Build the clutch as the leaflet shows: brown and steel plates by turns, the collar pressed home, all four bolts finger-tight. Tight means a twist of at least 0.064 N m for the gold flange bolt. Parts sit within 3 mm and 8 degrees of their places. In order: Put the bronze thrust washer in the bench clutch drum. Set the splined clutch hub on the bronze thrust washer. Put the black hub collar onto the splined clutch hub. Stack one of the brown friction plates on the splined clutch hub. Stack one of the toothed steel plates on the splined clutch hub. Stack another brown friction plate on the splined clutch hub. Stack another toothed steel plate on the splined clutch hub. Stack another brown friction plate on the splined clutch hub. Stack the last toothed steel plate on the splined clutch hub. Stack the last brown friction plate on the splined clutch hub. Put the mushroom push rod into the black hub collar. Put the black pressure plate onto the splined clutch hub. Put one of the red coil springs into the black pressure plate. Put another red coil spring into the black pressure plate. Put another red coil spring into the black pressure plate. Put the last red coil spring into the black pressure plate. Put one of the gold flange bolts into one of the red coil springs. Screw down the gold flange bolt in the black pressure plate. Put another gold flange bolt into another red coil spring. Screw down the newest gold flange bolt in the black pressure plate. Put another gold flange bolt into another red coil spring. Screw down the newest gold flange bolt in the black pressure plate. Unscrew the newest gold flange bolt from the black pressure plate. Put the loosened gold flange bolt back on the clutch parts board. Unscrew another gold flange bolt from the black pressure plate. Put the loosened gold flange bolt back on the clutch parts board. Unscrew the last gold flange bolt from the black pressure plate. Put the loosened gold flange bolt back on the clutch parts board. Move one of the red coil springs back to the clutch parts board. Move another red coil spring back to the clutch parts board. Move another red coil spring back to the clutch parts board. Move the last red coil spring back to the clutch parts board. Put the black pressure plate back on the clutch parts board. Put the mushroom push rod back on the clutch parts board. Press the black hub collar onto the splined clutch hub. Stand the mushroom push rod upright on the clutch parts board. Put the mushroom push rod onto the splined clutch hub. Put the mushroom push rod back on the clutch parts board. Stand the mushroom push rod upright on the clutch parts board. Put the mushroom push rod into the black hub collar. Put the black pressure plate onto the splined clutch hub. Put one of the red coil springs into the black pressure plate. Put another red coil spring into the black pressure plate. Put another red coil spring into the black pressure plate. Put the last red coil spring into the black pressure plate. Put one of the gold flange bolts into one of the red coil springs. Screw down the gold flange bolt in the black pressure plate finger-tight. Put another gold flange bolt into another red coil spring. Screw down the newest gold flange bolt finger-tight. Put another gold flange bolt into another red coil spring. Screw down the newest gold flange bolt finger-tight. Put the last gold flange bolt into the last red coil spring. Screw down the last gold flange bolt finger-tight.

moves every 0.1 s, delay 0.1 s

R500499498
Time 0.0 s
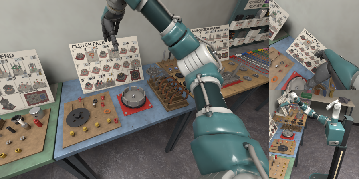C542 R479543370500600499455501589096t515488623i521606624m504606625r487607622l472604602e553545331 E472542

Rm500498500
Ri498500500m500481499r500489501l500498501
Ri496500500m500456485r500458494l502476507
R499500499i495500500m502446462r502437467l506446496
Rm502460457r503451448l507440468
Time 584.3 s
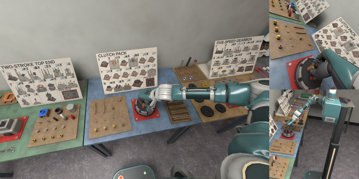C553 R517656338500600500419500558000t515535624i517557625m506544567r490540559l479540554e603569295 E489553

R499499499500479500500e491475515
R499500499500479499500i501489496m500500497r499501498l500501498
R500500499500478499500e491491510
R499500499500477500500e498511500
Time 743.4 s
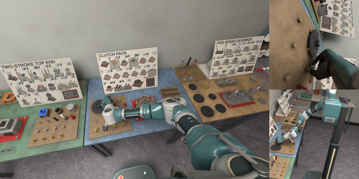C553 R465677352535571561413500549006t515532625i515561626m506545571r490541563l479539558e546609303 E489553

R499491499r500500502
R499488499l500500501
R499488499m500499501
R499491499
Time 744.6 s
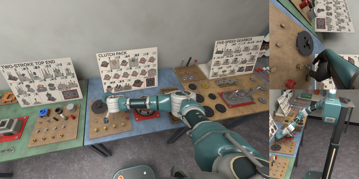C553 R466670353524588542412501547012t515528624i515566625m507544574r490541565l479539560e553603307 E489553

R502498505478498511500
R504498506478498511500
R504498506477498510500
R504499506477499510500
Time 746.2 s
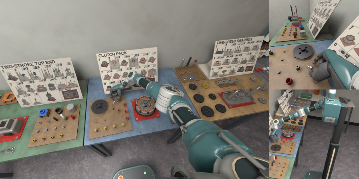C553 R468674358478584450408500540012t515528625i515566625m507544574r490541565l479539560e538600310 E489553

R498501497500506500500
R499503496499512500500
R501505495499512500500
R500504496500507501500
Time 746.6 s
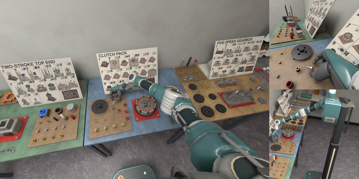C553 R468675357473583452413500550012t515528625i515566625m507544574r490541565l479539560e543602309 E489553

R498505497500504501500
R498503499
hold
R499499498
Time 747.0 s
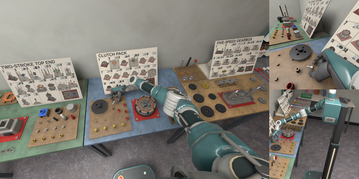C553 R467676357469583453416500554013t515527625i515566625m507544574r490541565l479539560e546604307 E489553

hold
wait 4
Rt500506500i500496501
hold
Rt500506500i500495500
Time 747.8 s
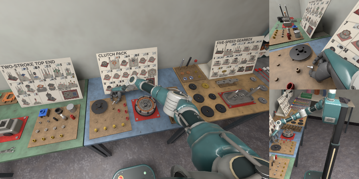C553 R467676357469583453416500554011t515528625i515566625m507544574r490541565l479539560e546604307 E489553

Rt500505500i501493500
Rt500505500i501493500
Rt500502499i500498499
Rt500506498i501494498l500500499
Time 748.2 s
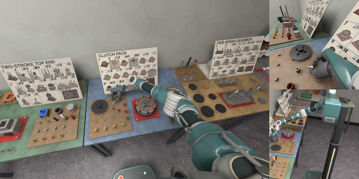C553 R467676357469583453416500554003t515534625i516560627m507544574r490541565l479539560e546604307 E489553

Rt500509497i501492497m500500497r500500497l500500497
Rt500506498i501494498
Rt501505499i501495499m500500497l501500497
Rm500500497r499501498l500501498
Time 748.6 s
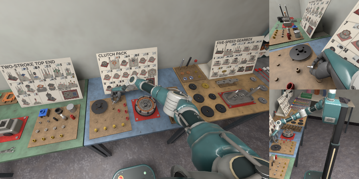C553 R467676357469583453416500554002t515535624i516559626m507544571r491541563l479539557e547604307 E489553

Rm500500497
hold
hold
R500496499
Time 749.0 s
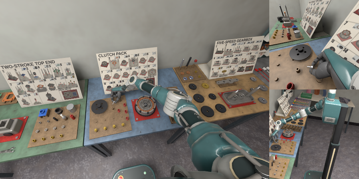C553 R467676357469583453416500554002t516535625i516559626m507544568r490541561l478540555e547604307 E489553

R500492499
R500488499
R499486498501500499500
R498485496505501495500
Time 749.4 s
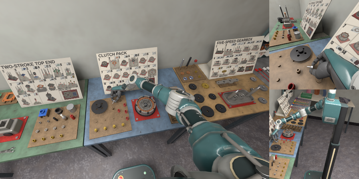C553 R468673357469583453416500554002t515535625i516559626m507544568r490541561l478540555e549603308 E489553

R498485492511503491500
R498488488515505488500
R497491486517506486500
R495494486518505486500e507470515
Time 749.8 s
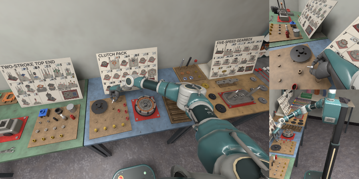C553 R467667353483595473420503560002t516535625i516559626m507544568r490541561l478540555e560593312 E489553

R495495486518505486500t501507498i501493497m500500499r500500498l501500499e499478511
R496496486518506486500i501492497m500500498l501500498e495493504
R496496487518506485500t501509497i501492497m500500497r500501497l500501498
R496495488519506485500i501492497m500500497l500501498
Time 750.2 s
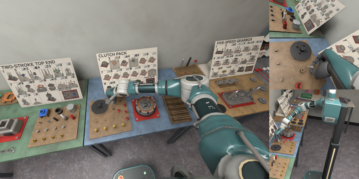C553 R466666349504600499425504566002t516535625i516559626m507544566r490541559l479541553e559589315 E489553

R495495488520507485500r500501498l500501498
R495497487520507484500i501491497m500501498r500501498
R496498488519507484500
R496499488519506484500e465508499
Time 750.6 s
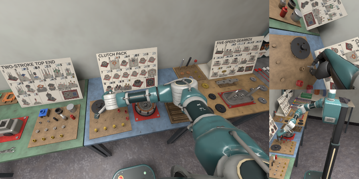C553 R466665345524595522431500573002t516535624i516559625m507545564r490543557l478542552e552592314 E489553

R496500487519506484500e462508497
R497503490515505488500
R498508493509503492500
R500507497504502495500
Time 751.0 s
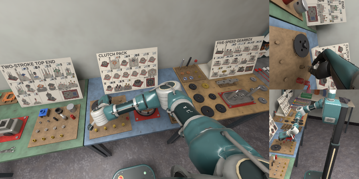C553 R466665342543581540437495577002t516535624i516559625m507545564r490543557l478542551e539596313 E489553

hold
hold
hold
R499502498500500499500
R499503498499500498500
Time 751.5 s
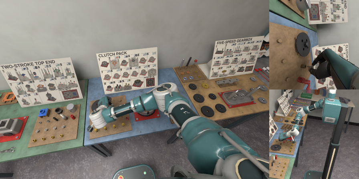C553 R465666342546579541437496578002t516535624i516559625m507545564r490543557l478542551e535597312 E489553

R499504498498500497500
R499503498498500497500
hold
hold
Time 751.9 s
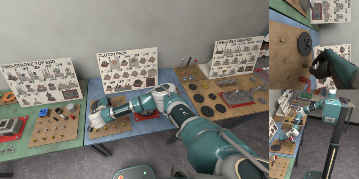C553 R466667341549578539437500578002t516535624i516559625m507545564r490543557l478542551e534598312 E489553

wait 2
R499500499
hold
R499500499
R499500499
R499501499
hold
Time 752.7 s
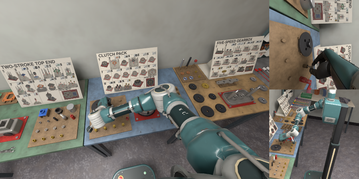C553 R465668341549578539437500578002t516535624i516559625m507545564r490543557l478542551e534598311 E489553

R500501499
R500501499
hold
R499499499
